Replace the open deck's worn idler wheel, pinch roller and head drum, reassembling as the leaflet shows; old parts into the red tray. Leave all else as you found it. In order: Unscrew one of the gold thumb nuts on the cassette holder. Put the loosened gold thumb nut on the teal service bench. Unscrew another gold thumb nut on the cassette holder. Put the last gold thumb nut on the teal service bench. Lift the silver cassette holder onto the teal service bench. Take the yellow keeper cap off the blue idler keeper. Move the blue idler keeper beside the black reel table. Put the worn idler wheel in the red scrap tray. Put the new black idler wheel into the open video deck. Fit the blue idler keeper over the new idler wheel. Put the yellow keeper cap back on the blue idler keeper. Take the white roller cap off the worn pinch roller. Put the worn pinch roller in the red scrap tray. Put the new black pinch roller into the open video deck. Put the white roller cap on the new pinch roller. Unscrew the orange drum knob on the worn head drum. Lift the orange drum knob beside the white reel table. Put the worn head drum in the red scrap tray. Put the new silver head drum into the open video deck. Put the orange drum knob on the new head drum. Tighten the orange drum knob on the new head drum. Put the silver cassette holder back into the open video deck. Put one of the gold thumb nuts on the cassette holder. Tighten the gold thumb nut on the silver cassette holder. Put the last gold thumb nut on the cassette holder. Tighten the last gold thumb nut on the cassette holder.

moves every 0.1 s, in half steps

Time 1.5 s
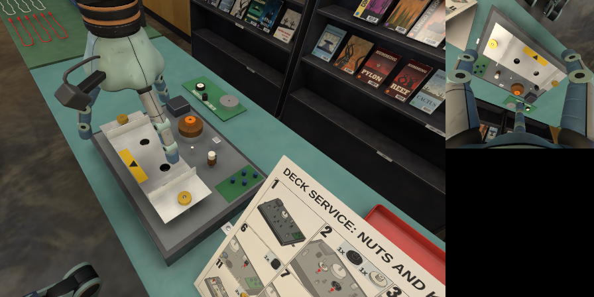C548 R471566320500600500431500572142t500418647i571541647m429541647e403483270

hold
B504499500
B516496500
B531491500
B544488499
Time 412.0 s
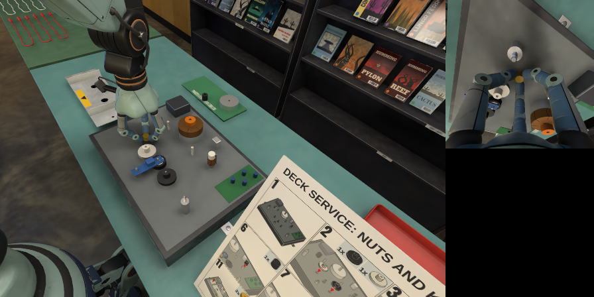C548 R458607355499600500577501563014t500485646i512507645m486508645e436484296

Rt500502499i498499499m502499499
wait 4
R502498500
R502496500
R500494500
R498492500
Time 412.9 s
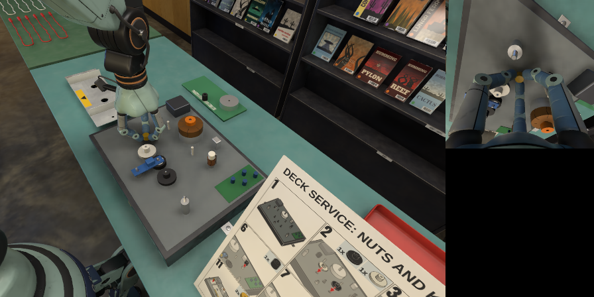C548 R458606355499600500577501563013t500485645i512507645m487508645e436484296

R498490500
R498492500
R500496500
hold
R500500500
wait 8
R500498500
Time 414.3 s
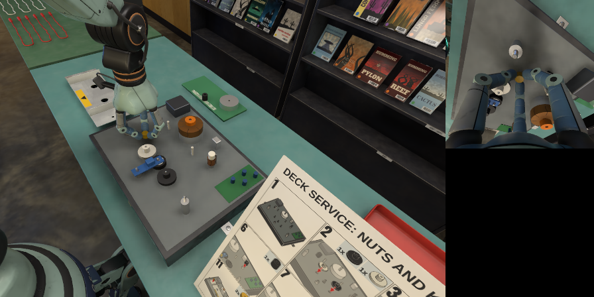C548 R458605355499600500577501563013t500485645i512507645m487508645e436484295

R500494500
R500490500500500498500
R500486500
R500482500
R500480498
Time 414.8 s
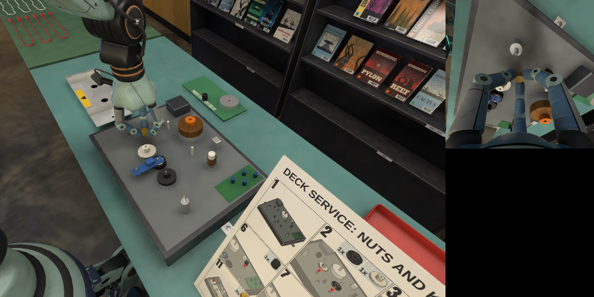C548 R458602355500600500577500563013t500485645i512507645m487508645e435483293

R501478492
R503480484
R502486476
R502494470
R504498466
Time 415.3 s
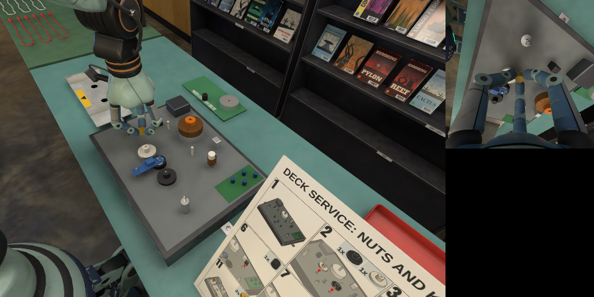C548 R458598350500600500577500563013t500485645i512507645m487508645e432481286

R501500462
R502500464
R502500466
R504500466
R504500466
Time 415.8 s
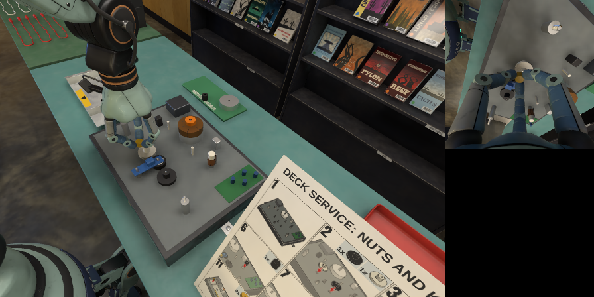C548 R459598340500600500577500563013t500485645i512507645m487508645e429480280

R504500466
R504500466
R504500466
R504500468
R502500474
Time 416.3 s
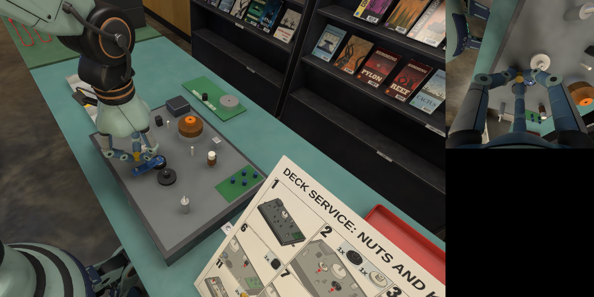C548 R460598331500600500577500563013t500485645i512507645m487508645e424480274

R501504480
R499508488500500498500
R499510492
R500508496
R500504498
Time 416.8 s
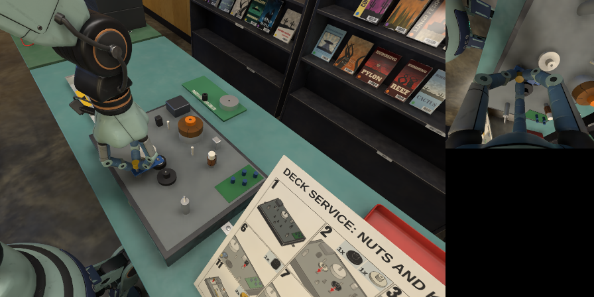C548 R460600327501600500577499563013t500485645i512507645m487508645e423479273

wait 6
R500502498
hold
hold
hold
R500502500
